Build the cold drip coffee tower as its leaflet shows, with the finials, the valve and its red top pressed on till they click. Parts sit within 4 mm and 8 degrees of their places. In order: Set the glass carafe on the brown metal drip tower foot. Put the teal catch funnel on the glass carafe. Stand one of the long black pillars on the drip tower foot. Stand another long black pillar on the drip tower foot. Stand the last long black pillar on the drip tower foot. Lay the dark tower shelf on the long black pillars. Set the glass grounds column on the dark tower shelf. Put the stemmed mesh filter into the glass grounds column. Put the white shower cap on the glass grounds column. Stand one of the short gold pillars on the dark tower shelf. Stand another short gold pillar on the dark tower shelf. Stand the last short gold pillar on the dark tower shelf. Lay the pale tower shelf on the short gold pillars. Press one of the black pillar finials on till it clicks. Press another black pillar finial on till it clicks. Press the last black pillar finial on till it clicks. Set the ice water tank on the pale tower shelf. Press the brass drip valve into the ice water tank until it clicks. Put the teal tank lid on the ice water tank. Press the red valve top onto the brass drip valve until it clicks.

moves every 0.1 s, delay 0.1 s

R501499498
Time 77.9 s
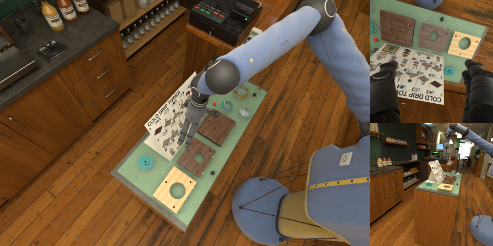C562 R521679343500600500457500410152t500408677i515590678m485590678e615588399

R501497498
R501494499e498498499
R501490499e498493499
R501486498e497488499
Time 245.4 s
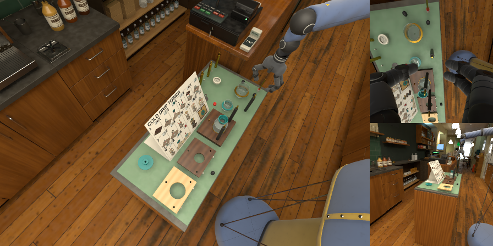C562 R620693416501600501571500429060t500458667i515540669m485541669e720575431

Rt500479511i500521510m500521510
Rt500466511i500532510m500532510
Rt500460505i500540505m500540505
Ri500526501m500526501
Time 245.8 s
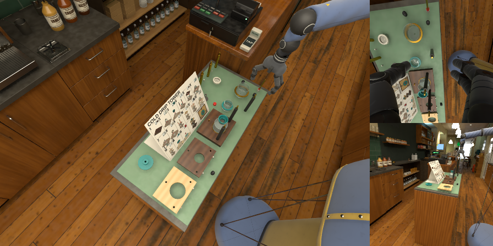C562 R620693416501600501571500429112t500431679i515566679m485566679e720575431

Ri500515498m500515499
Rt500494499i500507499m500507499
hold
hold
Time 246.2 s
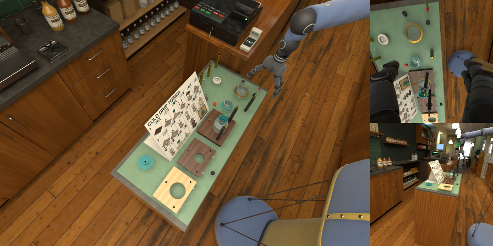C562 R620693416501600501571500429152t500410677i515589678m485589678e720575431

R500500498500499500500t500504500i500495500m500496500
R500502497500498500500t500503501i500497501m500497501
R499505497500497500500t500502500i500498500m500497500
R499507497500497500500t500508499i500492499m500491499
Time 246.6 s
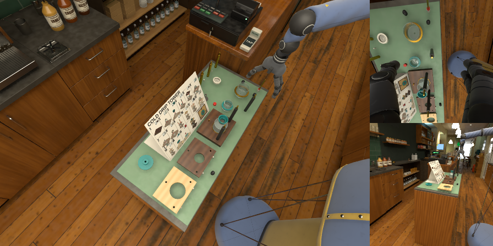C562 R620694416501600501572500431152t500412678i515587679m485587679e720575431

R500508497500497500500t500510499i500490499m500489499
R500509496500496501500t500510499i500490499m500490499
R500509496500496501500t500508500i500489500m500489500
R500508497500496500500t500507500i500488500m500488500
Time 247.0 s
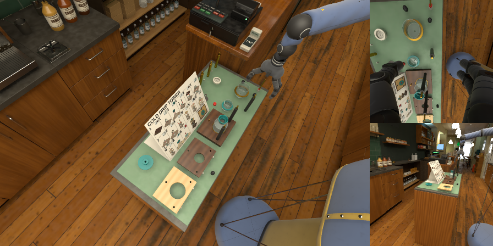C562 R619699415500600500576500435131t500422677i515576678m485575678e718577431

R500508497500496500500t500506500i500488500m500487500
R499508496500496500500t500506500i500489500m500488500
R499507496500496501500t500507500i500488500m500488500
R499507497500496501500t500507500i500488500m500488500
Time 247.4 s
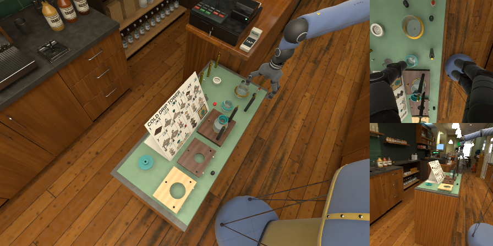C562 R619703414500600500580500440108t500430677i515562678m485560678e717578432

R500505497t500508500i500488500m500488500
R500503497500499500500t500509500i500488500m500488500
R500500498500499500500t500510499i500488500m500488500e500499500
Rt500510500i500488500m500488500
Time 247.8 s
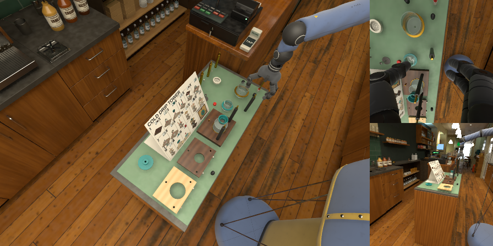C562 R619706414500600500582500442084t500440677i515548678m485546678e716579432

Rt500509500i500488500m500488500
Rt500512500i500489500m500495500
Rt500512500i500495500m500495500
R501501498t500512500i500496500m500496500
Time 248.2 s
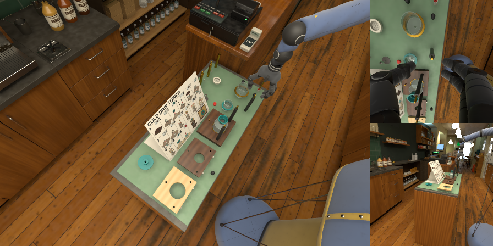C562 R619706414500600500582500443062t500451677i515536678m485535678e716578432

R501510498t500512500
R501518499t500502499i500496499
R501523499t500501500i500499500e496515501
R501524498t500505500i500497500m500497500e498519501
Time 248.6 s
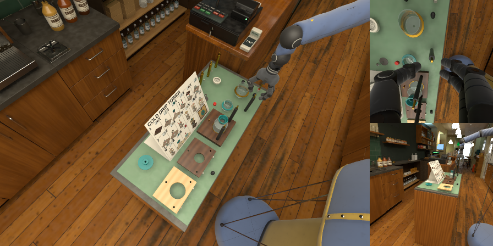C562 R619710414500600500582500443045t500464677i515532678m485532678e715580433

R501523498t500505500m500497500e498518501
R501523499t500505500i500495500m500495500e499516501
R500523499t500505500
R500522498t500505500i500496500m500496500
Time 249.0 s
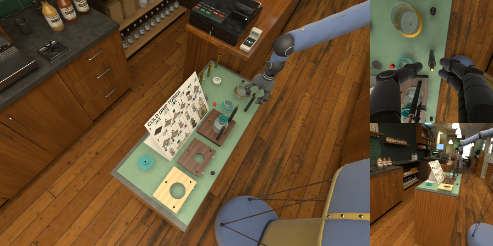C562 R619723414501600500582499443037t500468677i515528678m485528678e712587433

R500518498t500505500
R501513498t500502500
R501506498e504508499
Rt500501500
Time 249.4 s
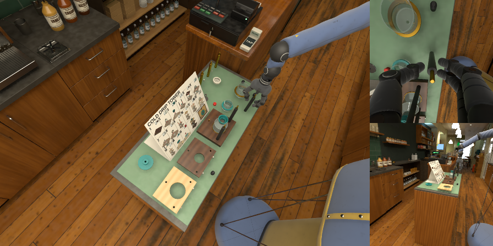C562 R619731414500600500582500443029t500473677i515525678m485525678e710591434

hold
Rt500505500i500495500m500496500
Rt500505500
Rt500505500i500495500m500495500
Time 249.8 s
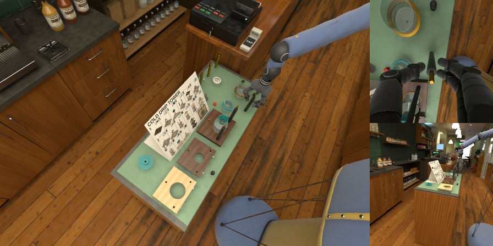C562 R619731414500600500582500443025t500475677i515523678m485523678e711592434

Rt500505500i500495500m500495500
Rt500505500i500495500m500495500
Rt500505500i500495500m500495500
Rt500505500i500495500m500495500
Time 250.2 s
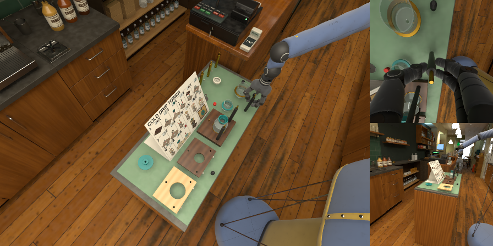C562 R619731414500600500582500443014t500481677i515517678m485517678e711592434

Rt500499500i500500499m500495500
Ri500500499m500495500
Rm500495500
Rm500495500
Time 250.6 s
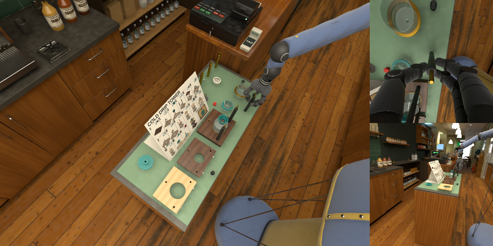C562 R619731414500600500582500443011t500481677i515518678m485512678e711592434

Rt500502500m500500499
Rt500505498i500497499m500499499
Rt500506498i500496499m500499499
Rm500498499
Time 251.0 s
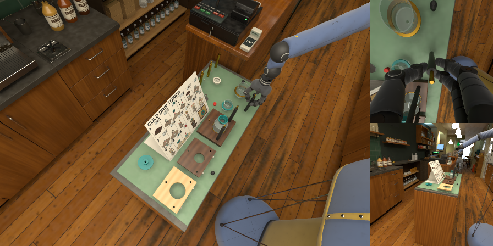C562 R619731414500600500582500443008t500482676i515518678m485509677e711592434

Ri500495498
hold
Rm500499500
hold
R500496499
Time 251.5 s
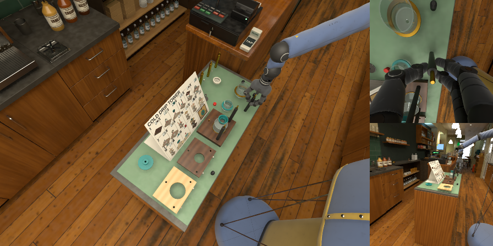C562 R619731414500600500582500443006t500483676i515517678m485507676e711592434

R500490499
R500484498
R500481498
R500482499
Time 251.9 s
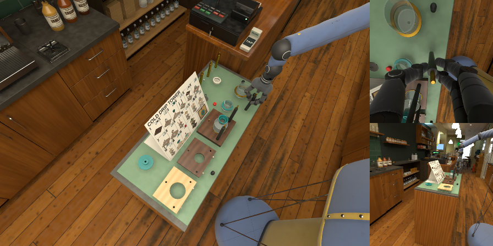C562 R619727414500600500582500443006t500483676i515517678m485507677e712591434

R500489499
hold
hold
hold
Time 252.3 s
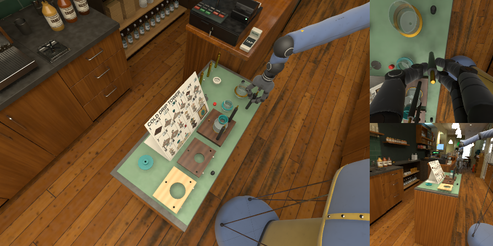C562 R619724414500600500582500443006t500483676i515517678m485507677e713590433

R501488498
R500476497
R495464496
R489457493e498486500
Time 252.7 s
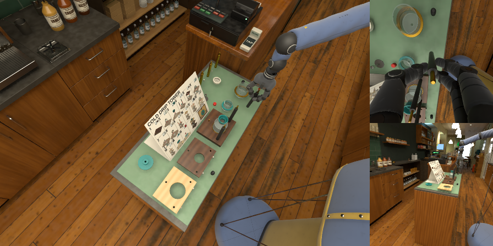C562 R619717414500600500582500443006t500483676i515517678m485507677e715589433

R479458489e484483502
R468463485e469482504
R459474481500500498500e454485505
R454485479e448489504
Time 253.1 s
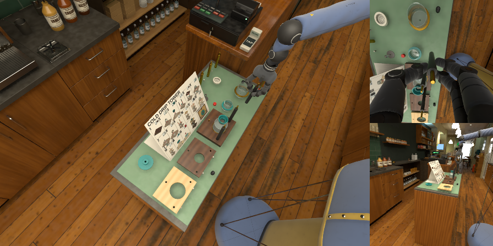C562 R608700409500600500582500443006t500483676i515517678m485507677e708581434

R453493478e444493501
R454495478e447494499
R453496477500500500500
R453497476
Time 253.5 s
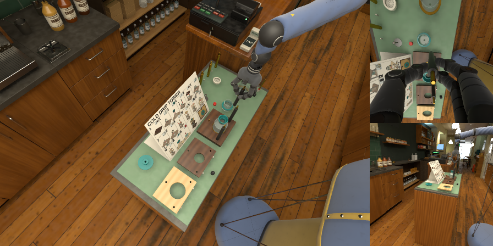C562 R586698401502600500582499443006t500483676i515517678m485507677e683577435

R453498477e446490491
R452500477e444483487
R456508479500500500500e447495486
R462519481e456512489
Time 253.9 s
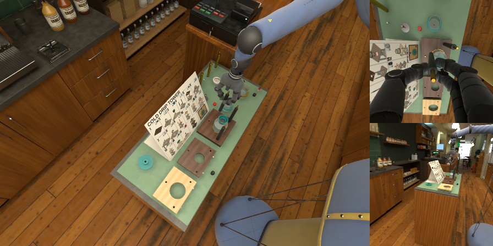C562 R564699391502600500582498443006t500483676i515517678m485507677e657572431

R474530487e468520492
R486536493e479525495
R495531497e493529500
R499520498e499523501
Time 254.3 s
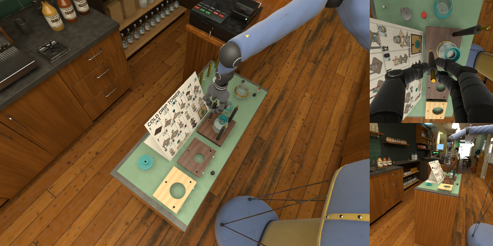C562 R554713387503600500582497443006t500483676i515517678m485507677e640578427

R502509498e501512501
R501501498
hold
hold
